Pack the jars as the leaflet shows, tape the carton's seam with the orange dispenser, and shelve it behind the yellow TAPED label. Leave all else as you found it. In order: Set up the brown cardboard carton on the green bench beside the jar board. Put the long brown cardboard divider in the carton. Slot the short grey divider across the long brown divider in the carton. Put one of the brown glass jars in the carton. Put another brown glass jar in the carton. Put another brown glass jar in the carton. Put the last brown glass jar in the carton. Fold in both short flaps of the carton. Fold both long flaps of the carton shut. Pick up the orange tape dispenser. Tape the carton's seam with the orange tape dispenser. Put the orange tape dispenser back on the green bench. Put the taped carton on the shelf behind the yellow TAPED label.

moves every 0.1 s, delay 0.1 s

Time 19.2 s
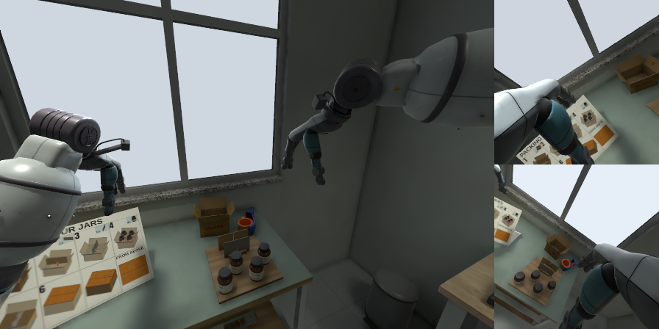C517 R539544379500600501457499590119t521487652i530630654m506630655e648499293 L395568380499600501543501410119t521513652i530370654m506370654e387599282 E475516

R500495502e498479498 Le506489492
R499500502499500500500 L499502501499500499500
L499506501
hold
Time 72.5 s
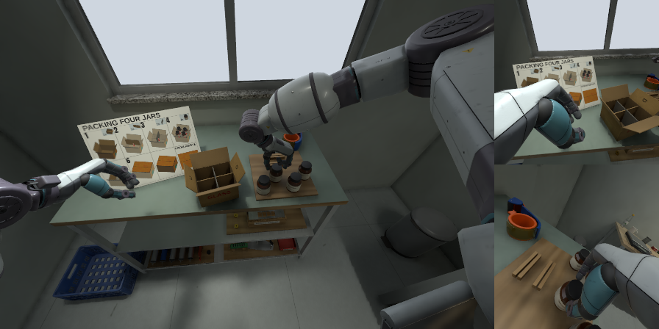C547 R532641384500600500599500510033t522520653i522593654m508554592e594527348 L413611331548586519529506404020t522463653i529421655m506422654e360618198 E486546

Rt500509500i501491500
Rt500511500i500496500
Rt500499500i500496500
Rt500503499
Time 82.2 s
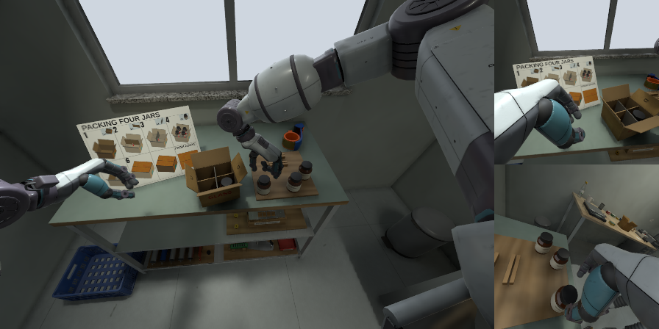C547 R518635367500600500591500459041t521516653i521600655m509554592e581522350 L413610331548586519529506404020t522463653i529421655m506422654e360617197 E486546

R501518499t500503500i500497500m500499500
R501508499t500507499i501493499m500500499
R500503500t500502500i500496500m500500501
Rt500504500i500495500m500500501
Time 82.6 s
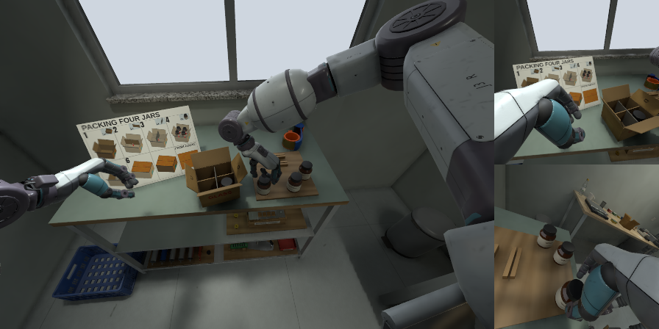C547 R518640367500600500591500459033t522521653i522595654m509554591e580525351 L413610331548586519529506404020t522463653i529421655m506422654e360617197 E486546

Rt500505500i500494500
Rt500509500i501491500
Rt500510500i501495500
Rt500501500m500500499
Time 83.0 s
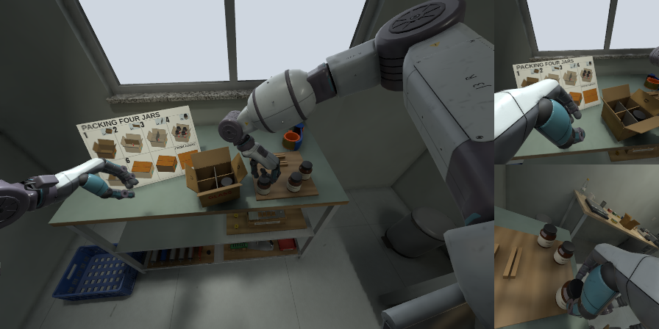C547 R518640367500600500591500459024t521527653i522589655m509554593e580525351 L413610331548586519529506404020t522463653i529421655m506422654e360617197 E486546

Rt501503499i501492498m500500497
Rt501508498i502487497m500499496
R500500500t501510498m500500496
Rt501513498i502487498m500500496
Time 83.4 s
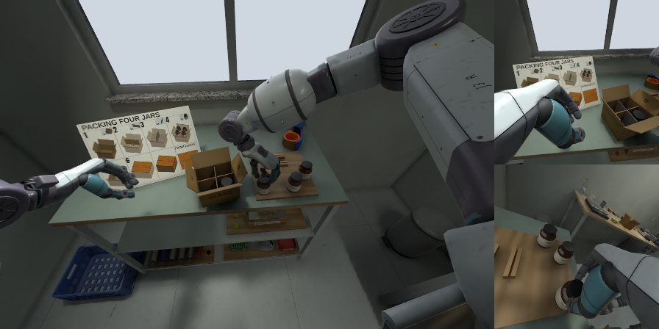C547 R518640367500600500591500459022t522527653i523587654m509553589e580525351 L413610331548586519529506404020t522463653i529421655m506422654e360617197 E486546

R500498500i501487498m500500496
R500486500m500500496e501489497
R501471500m500500496e504480495
R500452500e509471492
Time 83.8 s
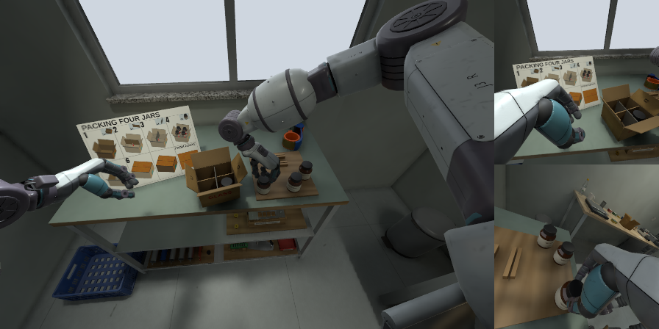C547 R517635368499600500591501459022t522527653i522587655m509554584e581521350 L413610331548586520528506404020t522463653i529421655m506422654e360618197 E486546

R500443498500501499500m500500496e511470490
R494436500500506500500e507468490
R489439500500513500500e502472491
R485451497499520500500m500501498e497482495
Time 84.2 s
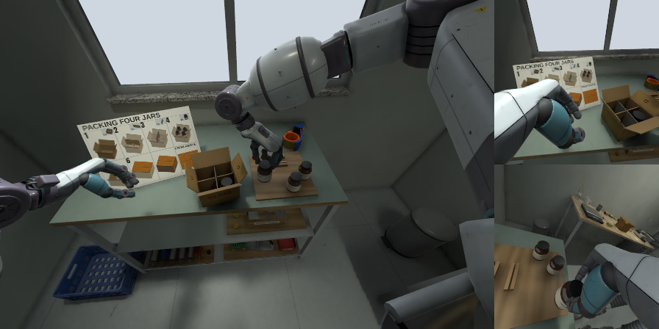C547 R516613368499600501589501454022t522527653i522587655m509554581e584509347 L412610331548586519528506404020t522463653i529421655m506422654e360618197 E486546

R480449499499525500500e495480494
R479457497498528500500e493486497
R476458497499529500500e493486497
R475464496499529500500e492487497
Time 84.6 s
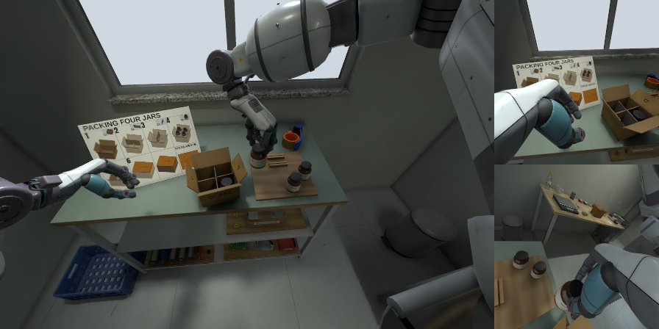C547 R508594366500600501566501425023t522528653i522587655m509555579e582502344 L412611331548586519529506404020t522463653i529421655m506422654e360618197 E486546

R471468496500529500500
R464476495500528501500
R458487493499528501500
R453494493499529501500e482498503
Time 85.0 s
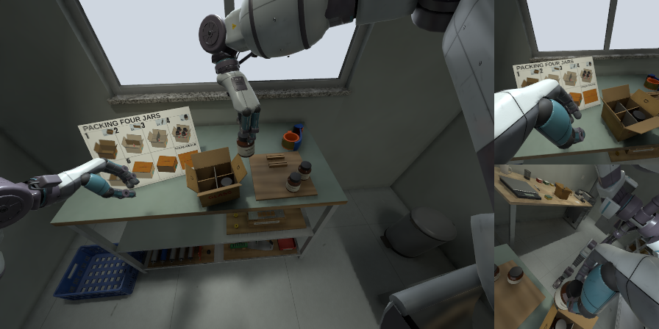C547 R495583365500600501531501405023t522528653i522587655m509555579e576499345 L412612332548586519528506404020t522463653i529421655m506422654e360618198 E486546

R453500494499529501500e481498503
R455510493499529501500
R458517494500529501500
R463525494500529502500
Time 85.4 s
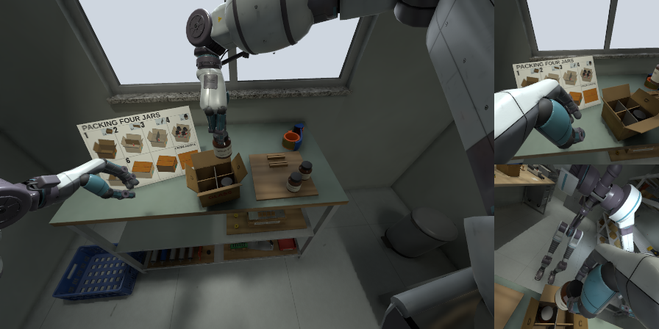C547 R474585360502600500485500401023t522528653i522587655m509555579e569498345 L413610331548586519529506404020t522463653i529421655m506422654e360618197 E486546

R467532495500528502500
R473538495500526502500
R478541495500523502500e498512505
R487546496500514502500
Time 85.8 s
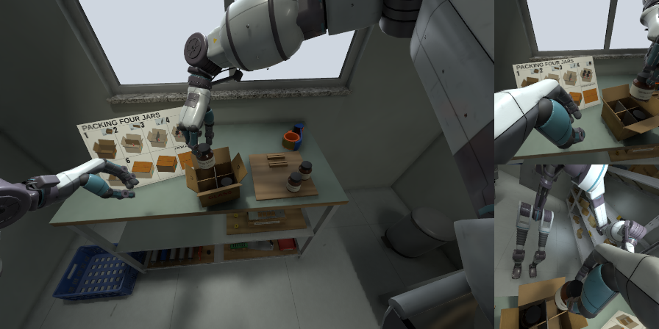C547 R463598358501600500453500412023t522528653i522587655m509555579e567503347 L413610331548586519529506404020t522463653i529421655m506422654e360618197 E486546

R493544498
R498529500501501501500
R500511500
R500500499
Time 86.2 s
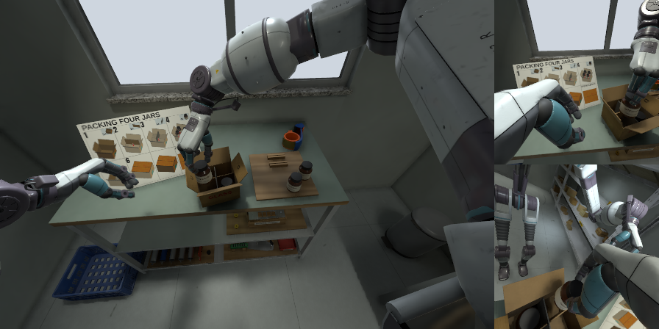C547 R461612358501600500446500416023t522528653i522587655m509555579e565508349 L413610331548586519529506404020t522463653i529421655m506422654e360617197 E486546

hold
hold
hold
R500500501
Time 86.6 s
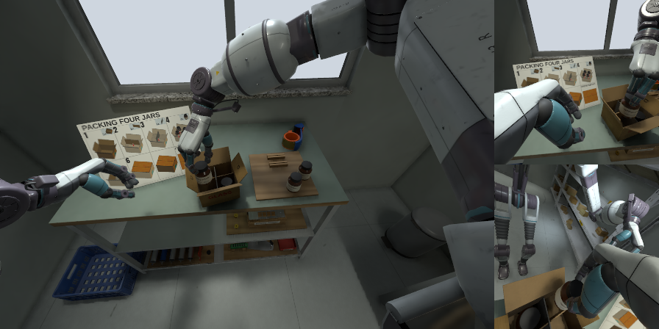C547 R461612358500600500446500416023t522528653i522587655m509555579e565509349 L413610331548586519529506404020t522463653i529421655m506422654e360618197 E486546

R500500501
R500500500
hold
hold
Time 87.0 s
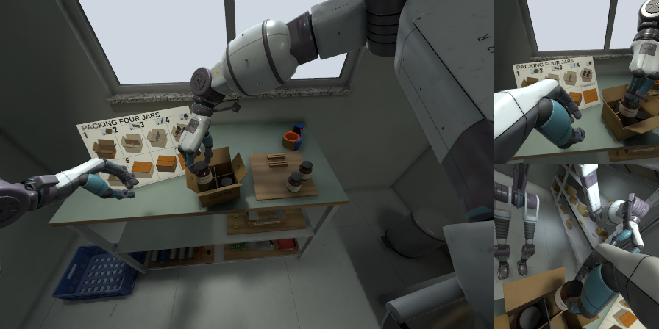C547 R461613358500600500446500416023t522528653i522587655m509555579e565509349 L413610331548586519529506404020t522463653i529421655m506422654e360618197 E486546

hold
R503507499500501501500
R505516497
R504520498
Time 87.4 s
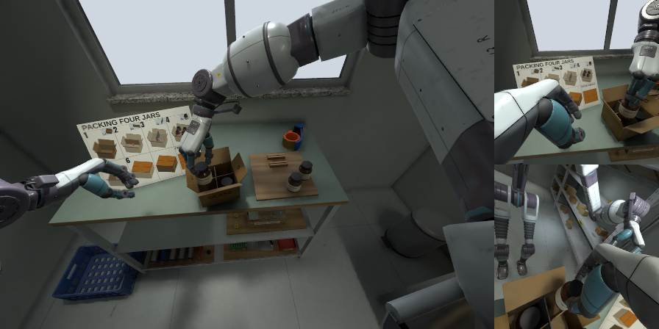C547 R462616357499600500445500416023t522528653i522587655m509555579e566511350 L413610331548586519529506404020t522463653i529421655m506422654e360618197 E486546

R501518499
R500521500
R500526500
R501530501
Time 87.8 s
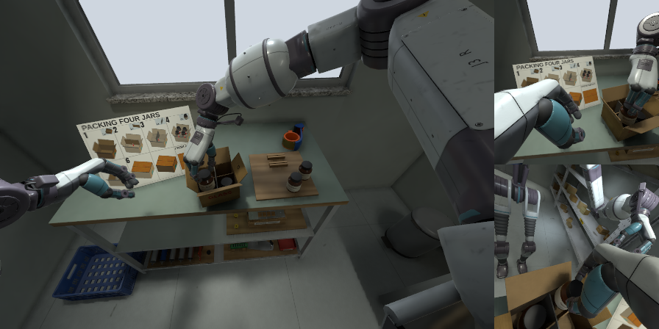C547 R462626357499600500445500416023t522528653i522587655m509555579e565517351 L413610331548586519529506404020t522463653i529421655m506422654e360618197 E486546

R501531500
R500527500500500500500
R500521500e494511502
R500515500e495508501
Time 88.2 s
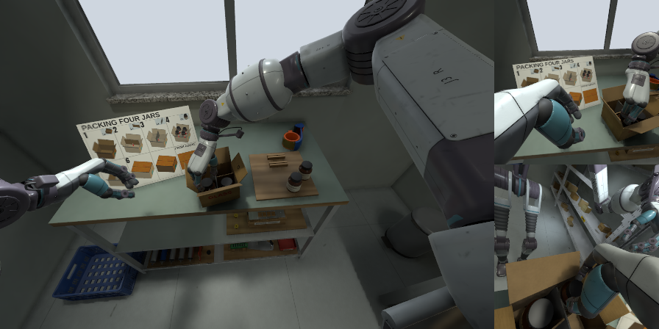C547 R462638357500600500445499416023t522528653i522587655m509555579e563524353 L413610331548586519529506404020t522463653i529421655m506422654e360618197 E486546

R500510499e497506501
R500506499e499504501
Re500501500
hold
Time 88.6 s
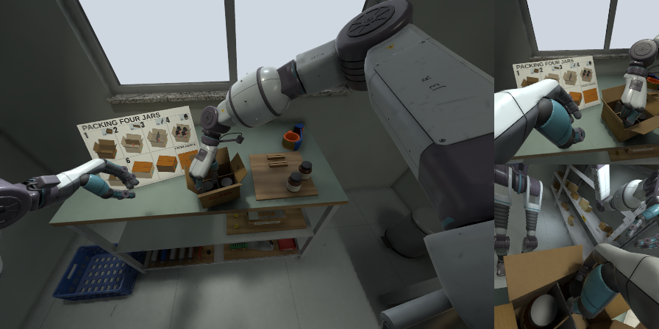C547 R462641357500600500445500416023t522528653i522587655m509555579e562526353 L413611331548586519529506404020t522463653i529421655m506422654e360618197 E486546

R501499500
hold
hold
hold
